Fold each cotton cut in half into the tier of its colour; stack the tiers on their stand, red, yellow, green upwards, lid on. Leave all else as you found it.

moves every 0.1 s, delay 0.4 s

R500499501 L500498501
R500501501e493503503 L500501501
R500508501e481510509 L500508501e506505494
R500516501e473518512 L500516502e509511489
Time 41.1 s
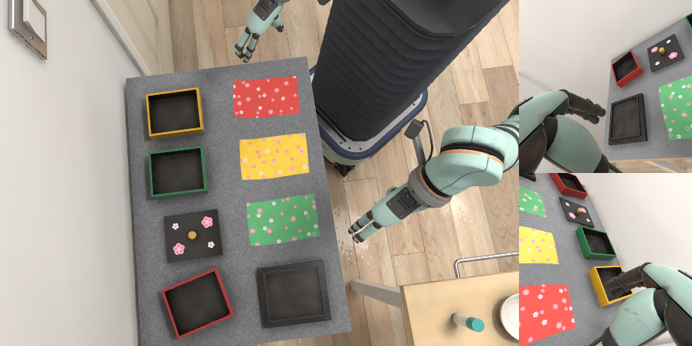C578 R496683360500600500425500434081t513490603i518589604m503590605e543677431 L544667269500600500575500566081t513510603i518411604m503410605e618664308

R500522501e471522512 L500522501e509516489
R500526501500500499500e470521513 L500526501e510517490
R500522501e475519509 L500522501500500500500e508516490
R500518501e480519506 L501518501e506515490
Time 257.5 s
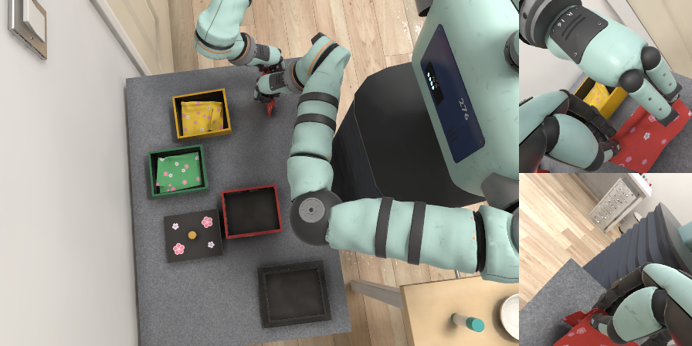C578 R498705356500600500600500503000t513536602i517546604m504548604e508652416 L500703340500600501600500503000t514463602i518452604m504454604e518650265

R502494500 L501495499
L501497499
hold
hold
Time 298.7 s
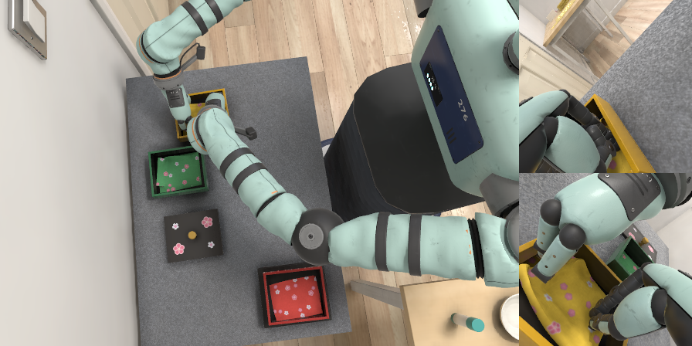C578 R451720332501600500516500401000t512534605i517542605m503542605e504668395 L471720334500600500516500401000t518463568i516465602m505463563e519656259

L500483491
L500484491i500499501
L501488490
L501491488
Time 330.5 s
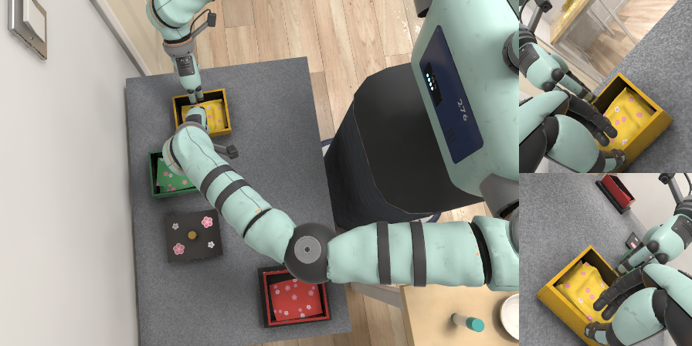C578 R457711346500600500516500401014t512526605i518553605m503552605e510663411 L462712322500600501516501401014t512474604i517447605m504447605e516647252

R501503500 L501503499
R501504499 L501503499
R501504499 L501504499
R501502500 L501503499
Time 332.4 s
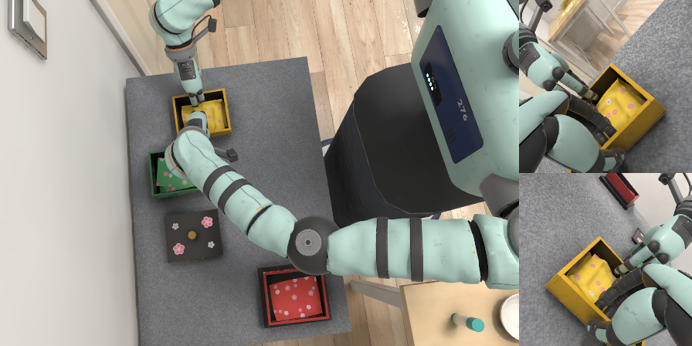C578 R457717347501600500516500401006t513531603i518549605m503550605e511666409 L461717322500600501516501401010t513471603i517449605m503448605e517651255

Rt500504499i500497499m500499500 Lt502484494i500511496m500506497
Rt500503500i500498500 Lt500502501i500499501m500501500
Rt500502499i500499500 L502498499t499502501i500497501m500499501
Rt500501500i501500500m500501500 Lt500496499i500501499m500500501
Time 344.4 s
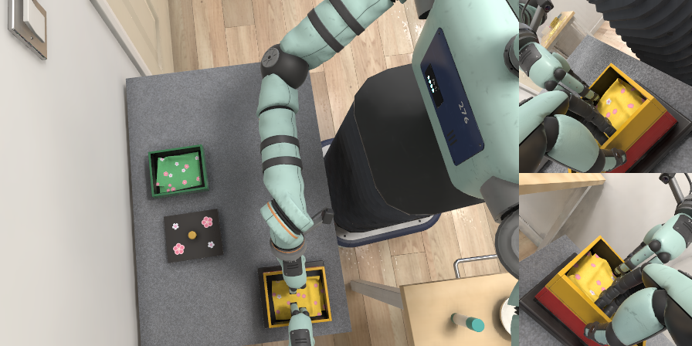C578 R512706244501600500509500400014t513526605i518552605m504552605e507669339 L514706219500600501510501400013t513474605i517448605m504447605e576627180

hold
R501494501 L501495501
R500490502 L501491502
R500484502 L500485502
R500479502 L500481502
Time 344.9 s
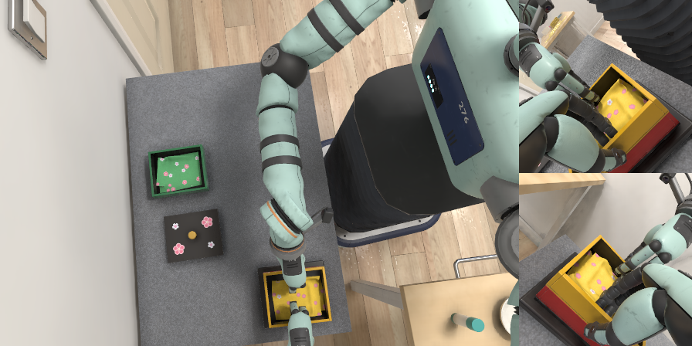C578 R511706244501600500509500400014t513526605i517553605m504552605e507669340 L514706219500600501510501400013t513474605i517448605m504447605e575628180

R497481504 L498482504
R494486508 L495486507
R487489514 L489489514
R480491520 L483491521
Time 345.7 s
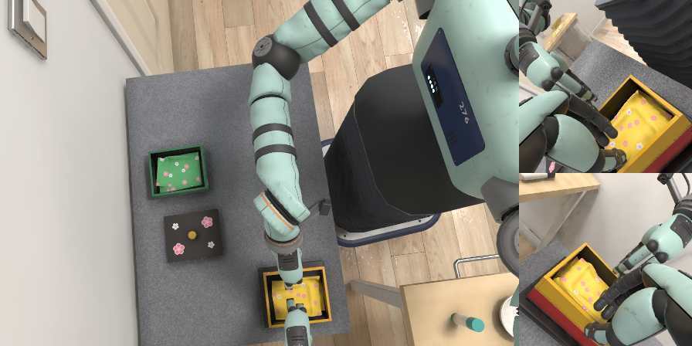C578 R507695249501600500509500400014t513526605i517553605m504552605e501664345 L510696224500600501510501400013t513474605i517448605m504447605e572625180

R482499518 L485498519
R482500518500499500500 L484499519e479503508
R481501519 L484500520
R481501519 L484500521499499500500
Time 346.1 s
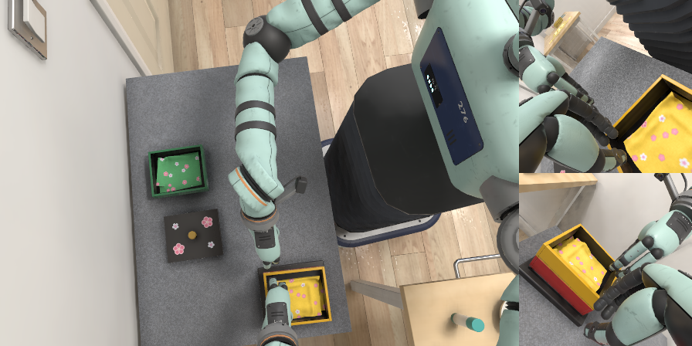C578 R498695257501600500510500400014t513526605i517553605m504552605e499664351 L503695232500600501510501401013t513474605i517448605m504447605e566627182

R481500519 L484500521
R481500519 L484501520
R481500519500499500500 L483501519
R481500519 L483500519500499501500
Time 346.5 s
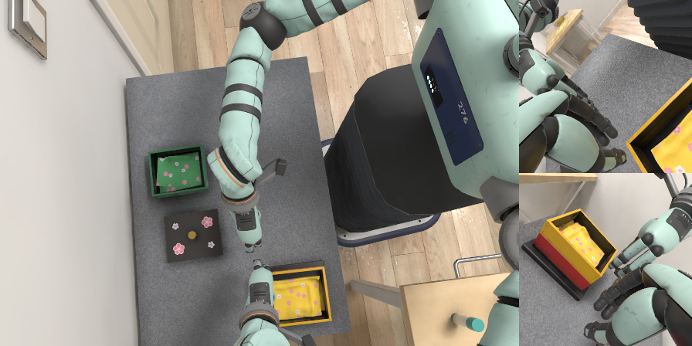C578 R489695265501600500510500401014t513526605i517553605m504552605e497664359 L495695241501600501510501401013t513474605i517448605m504447605e557629186

R481501519 L484501519
R481502520500500501500 L485501519
R482503520 L485501519
R482503520 L485502519
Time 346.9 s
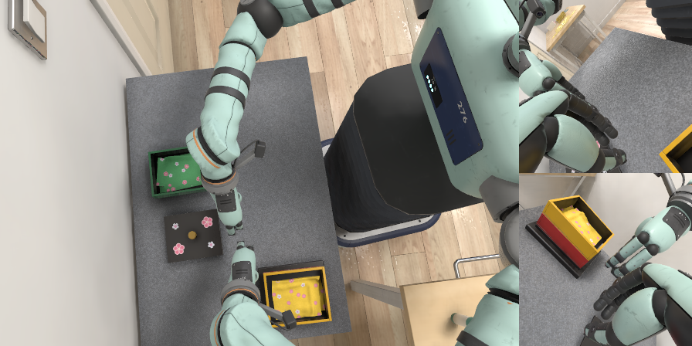C578 R479696274501600500511500401014t513526605i517553605m504552605e496663366 L487696250501600501511500401013t512474605i517448605m504447605e546633192

R482503519500499500500 L484503520500499501500
R482504519 L484503520
R481504519 L485503519e483503520
R481503519 L486504518499499500500e483503520
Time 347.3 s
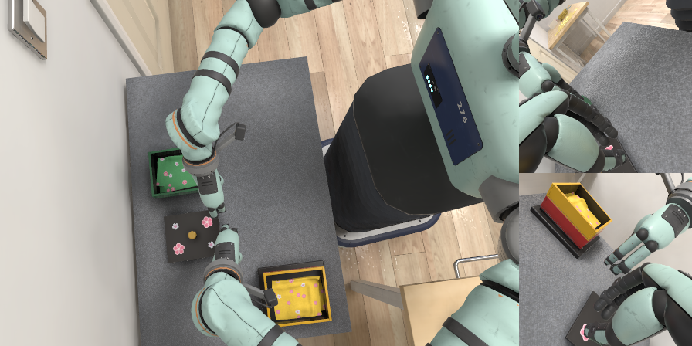C578 R471698283501600500511500401014t513526605i517553605m504552605e496663372 L479698259501600501512500401013t512474605i517448605m504447605e538635199

R482503518 L486504519e485506520
R481504518 L486504519e486508521
R481503518500499501500 L486503518e487507522
R482504518 L486504518500499501500e487507523
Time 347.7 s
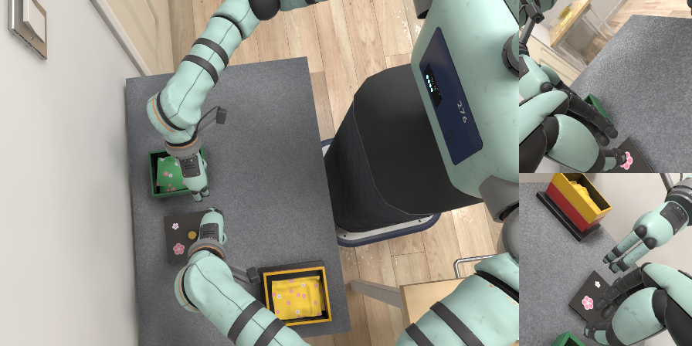C578 R463700290501600500513500401014t513526605i517553605m504552605e496663374 L473700266501600501512501401013t512474605i517448605m504447605e532637205

R482503517 L485504518e487507524
R482504516 L484504517
R483507516 L485506517
R484508516500500500500 L486508517
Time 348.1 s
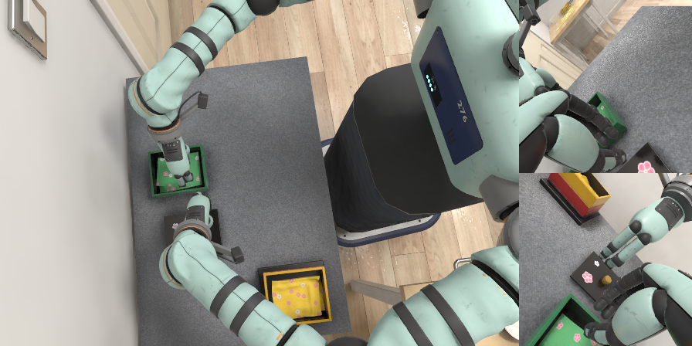C578 R454702298500600499513499401014t513526605i517553605m504552605e496662376 L466702274501600500513500401013t512474605i517448605m504447605e526639214

R486509514 L488508514
R489508512 L491507512
R493504508 L494505508
R496502505 L497502505
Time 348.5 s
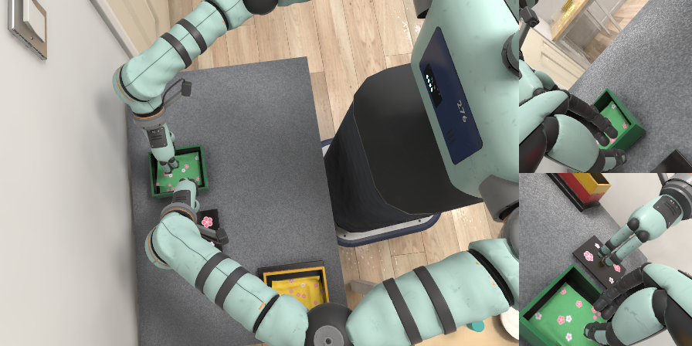C578 R446705305500600499513499401014t513526605i517553605m504552605e495661376 L458705282501600500514500401013t512474605i517448605m504447605e521642225

hold
hold
R502498500
hold
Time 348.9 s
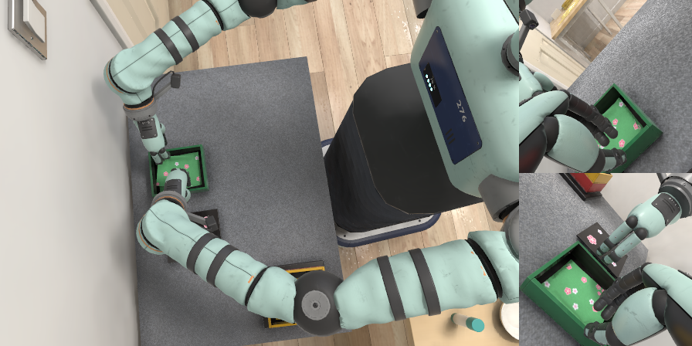C578 R440709311501600499514499401014t513526605i517553605m504552605e495661374 L453709288501600500514500401013t512474605i517448605m504447605e518646235

L501499500
hold
L502498500
R502498499
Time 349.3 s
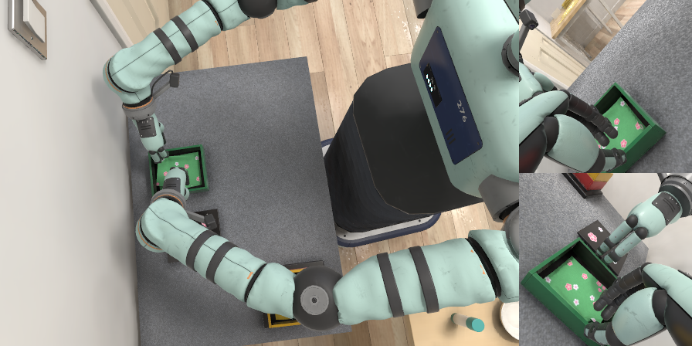C578 R439710311500600499514499401014t513526605i517553605m504552605e495661374 L453709288500600500514500401013t512474605i517448605m504447605e518646236

hold
hold
hold
R501498501t500495500i500505500m500506500
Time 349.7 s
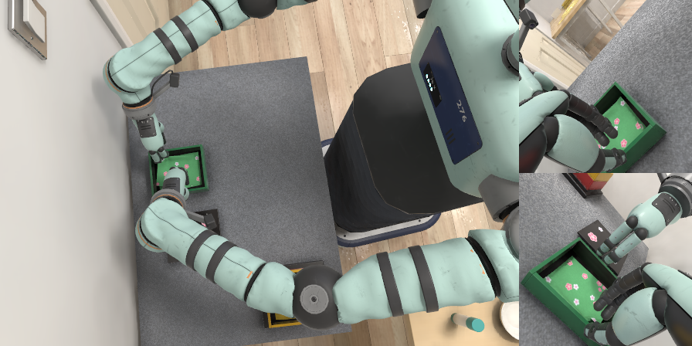C578 R439710312500600499513499401014t513526605i517553605m504552605e495661374 L453710288500600500514500401013t512474605i517448605m504447605e518646237

R500498502t500498500i500502500m500503500
R498498504t500493500i500507500m500507500
R497499505t500492500i500507500m500508500
R497500506
R497500505501499501500i500504500
R498501504
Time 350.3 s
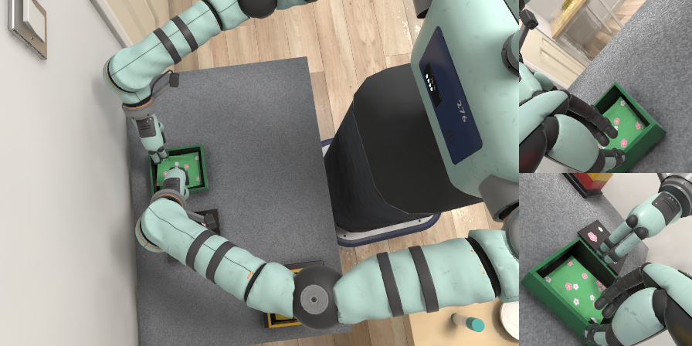C578 R439710312501600499513499401020t513523605i517556605m504556605e495660374 L453710288500600500514500401013t512474605i517448605m504447605e518646237

R499503502
R500503501
R501502500
hold
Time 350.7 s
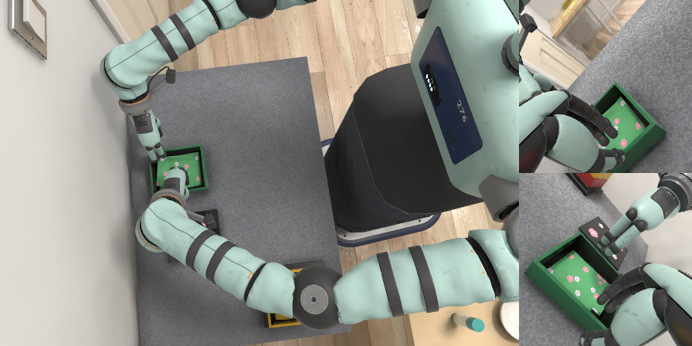C578 R437710314500600500514500401034t512516605i517562605m504563605e494660373 L453710288500600500514500401013t512474605i517448605m504447605e518646237

hold
R502498500
hold
hold
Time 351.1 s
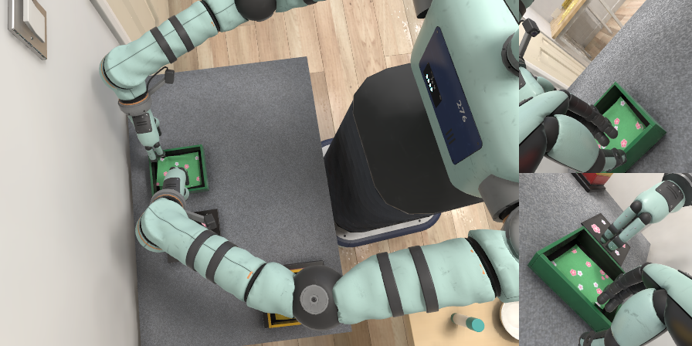C578 R436712315500600500514500401035t512515605i517563605m504564605e494660372 L453710288500600500514500401013t512474605i517448605m504447605e518646237

R502499500
hold
R502500500
R502502500
R502502500
R502502500
R502502500
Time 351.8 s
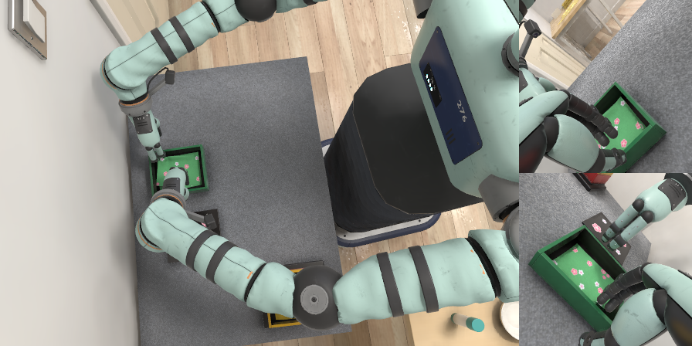C578 R436713315500600500514500401035t512515605i517563605m504564605e494660372 L453710288500600500514500401013t512474605i517448605m504447605e518646237

R502502499500501499500
R502501498
R502501497
R503501497
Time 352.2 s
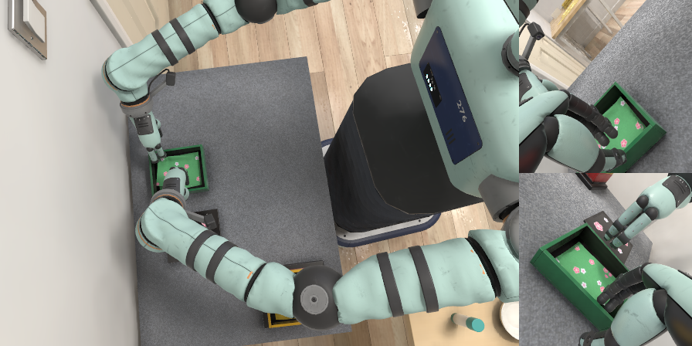C578 R436715315500600500514500401035t512515605i517563605m504564605e494660371 L453710288500600500514500401013t512474605i517448605m504447605e518646237

R503501497
R502501496
R502500496
R503500496
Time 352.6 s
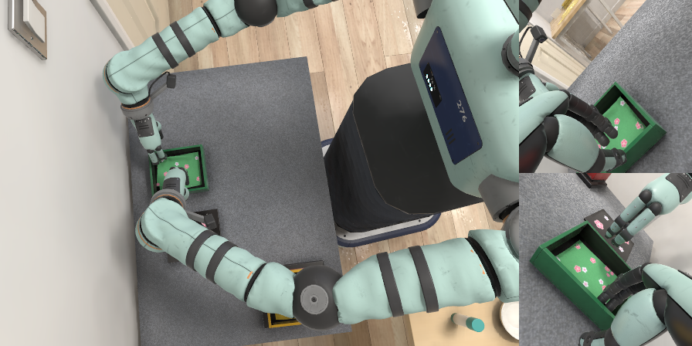C578 R436716314501600500514500401035t512515605i517563605m504564605e494661369 L453710288500600500514500401013t512474605i517448605m504447605e518646237

R503500496
R502500497
R502500497
R502499498
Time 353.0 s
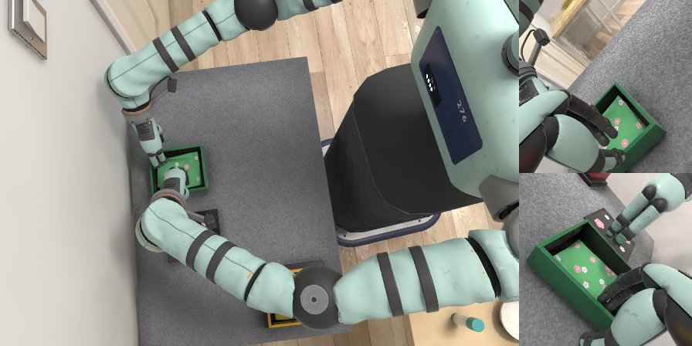C578 R437717312501600500514500401035t512515605i517563605m504564605e495661367 L453710288500600500514500401013t512474605i517448605m504447605e518646237

hold
hold
hold
hold
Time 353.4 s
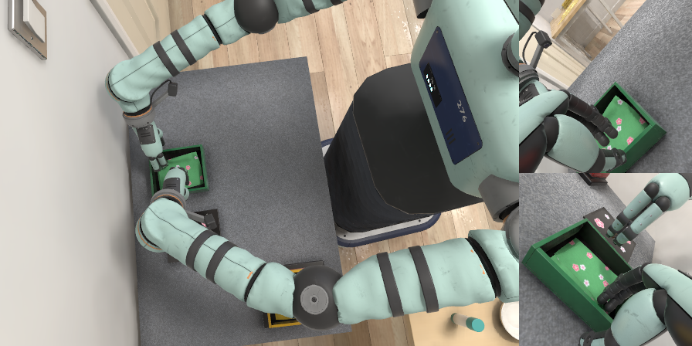C578 R437718310501600500514500401035t512515605i517563605m504564605e495661365 L453710288500600500514500401013t512474605i517448605m504447605e518646237

hold
R503498500
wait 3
R502496501
R502495501
R502493501500499501500
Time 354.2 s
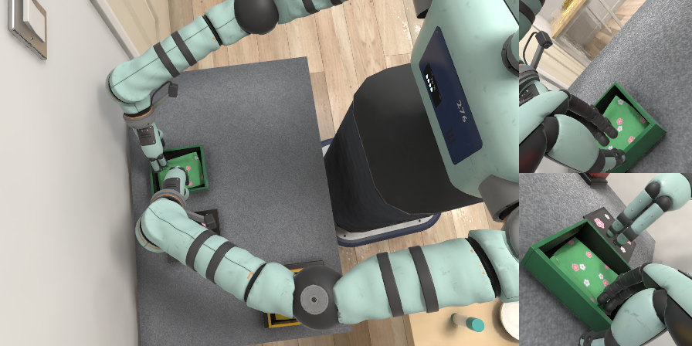C578 R437719310501600500514500401035t512515605i517563605m504564605e495661365 L453710288500600500514500401013t512474605i517448605m504447605e518646237

R502492500
R502491500
R503491501499500500500t500505500i500497500m500497500
R504493501i500498500m500499500
R505495502t501511498i500495499m500497499
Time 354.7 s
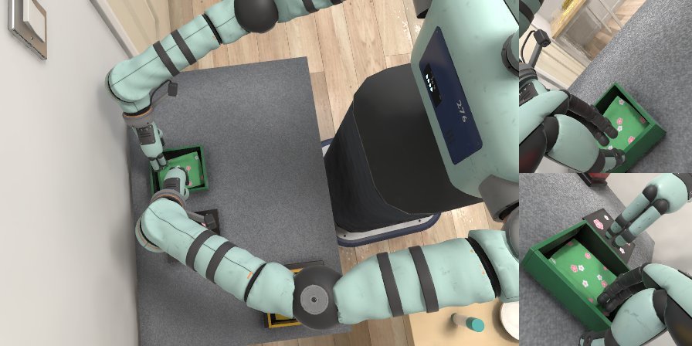C578 R437717310500600500514500401035t512515605i517563605m504564605e495661366 L453710288500600500514500401013t512474605i517448605m504447605e518646237

R506496502t500505500i500496500m500496500
R507497502t500505500i500495500m500495500
R507498502
R505498501t500502500i500495500m500495500
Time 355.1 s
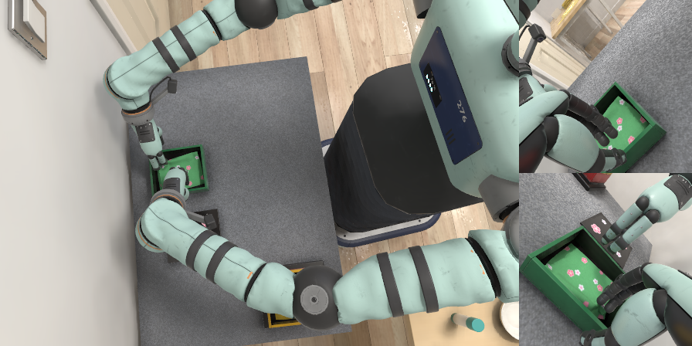C578 R438714311500600499515499401030t513519605i517561605m504562605e495661369 L453710288500600500514500401013t512474605i517448605m504447605e518646237

Rt500500499i500498500m500497500
R502498500t500506498i500496499
Rt500501500i500499500m500498500
Rt500503500i500497500
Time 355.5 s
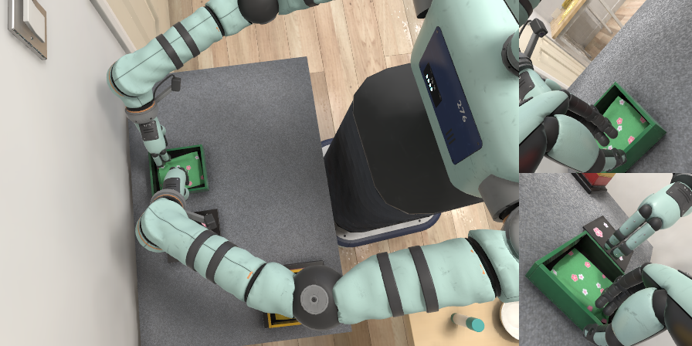C578 R440714311500600499515499401020t513525605i517556605m504557605e495662372 L453710288500600500514500401013t512474605i517448605m504447605e518646237

Rt501508498i500494499m500497499
Rt500498500i500501500m499500500 L502499500
Rt500497501i500502500m499500500 L502500500
R502499500 L503502500
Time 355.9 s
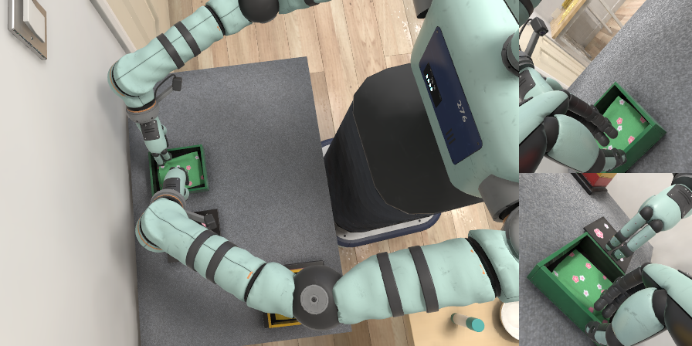C578 R440714311500600499515499401013t513528603i517553605m504554605e496662373 L453710288500600500514500401013t512474605i517448605m504447605e518646237

R502500500 L503503500
R502501500 L503504500
R501501500 L503504500501500500500
R501500500 L502503500
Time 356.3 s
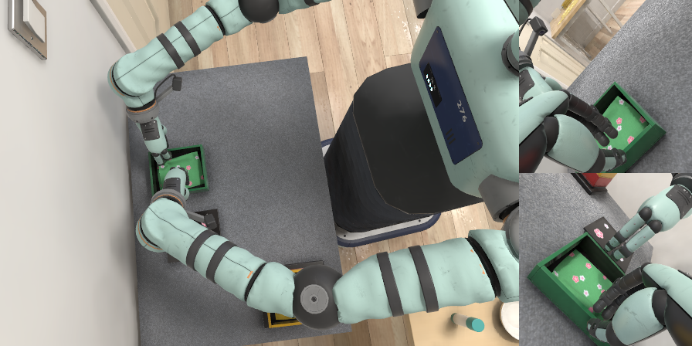C578 R440714311500600499515499401011t513529604i517552605m503553605e496662373 L453710288500600500514500401013t512474605i517448605m504447605e518646237

R501500501 L502503500
R502501501501501500500 L503504500
L502504500
R502500500 L502504500
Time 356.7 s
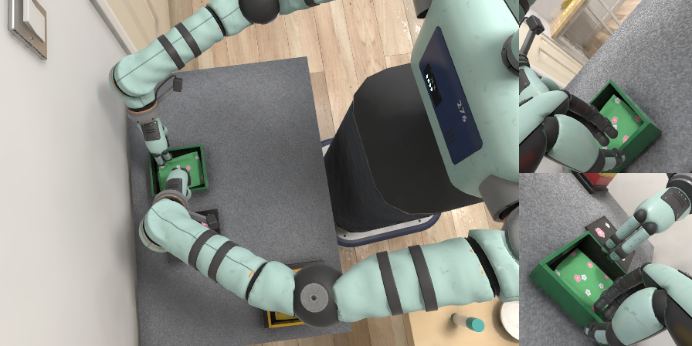C578 R440715311500600499515499401014t513526605i517553605m503553605e496663372 L453712289501600501514500401013t512474605i517448605m504447605e518648237

R501501501 L502504500
L502503499
R501499500 L502502499
R502499500
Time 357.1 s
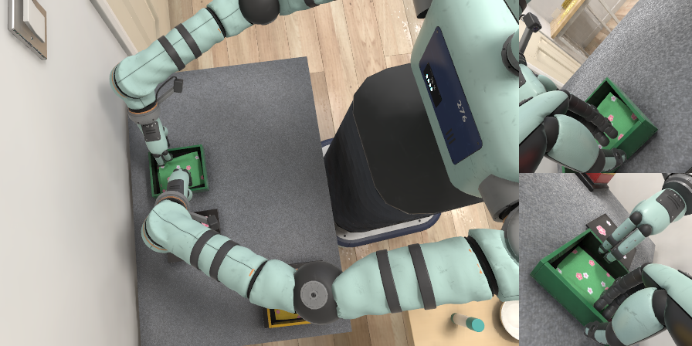C578 R440716312500600500514500401014t513526605i517553605m503553605e496663372 L453715289501600501514501401013t512474605i517448605m504447605e518649238

R502499500 L502499500
hold
hold
hold
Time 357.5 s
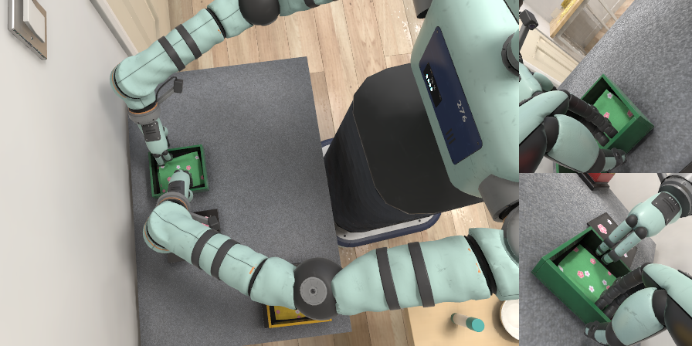C578 R440717312500600500514500401014t513526605i517553605m503553605e496663372 L453717289501600501514501401013t512474605i517448605m504447605e519651239

hold
L503498499
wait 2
L502498499
hold
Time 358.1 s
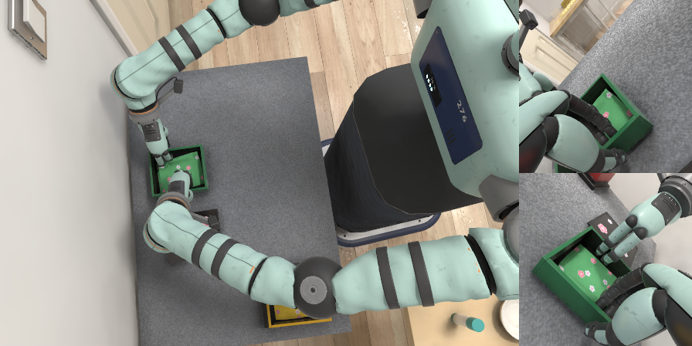C578 R440717312500600500514500401014t513526605i517553605m503553605e496663371 L454717289501600501514501401013t512474605i517448605m504447605e519651239

hold
R502498499
Rt500503500i500498500m500498500 Lt500497500i500503500m500502500
Rt500503499i500499500m501500500 Lt500496499i500502499m499500500
Rt501510497i500495499m501497499 Lt501490497i500506498m500502499
Rt500502500i500497500m500497500 Lt500499500i500501500m500501500
Rt500506498i500497499m500498499 Lt501495499i500503500m500502500
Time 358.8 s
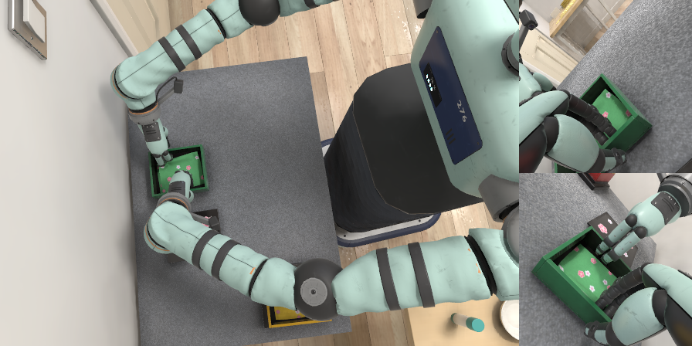C578 R440717312500600500514500401014t513526605i517553605m503553605e496663371 L454717288501600501514501401013t512474605i517448605m504447605e519651239

Rt501511496i500494498m500497499 Lt501490496i500506498m500503499
Rt501514495i500492497m500496498 Lt502482493i499511496m500505498
Rt502516493i500491496m500495498 Lt502483492i499511495m500505498
Rt502516493i499490496 Li499511495
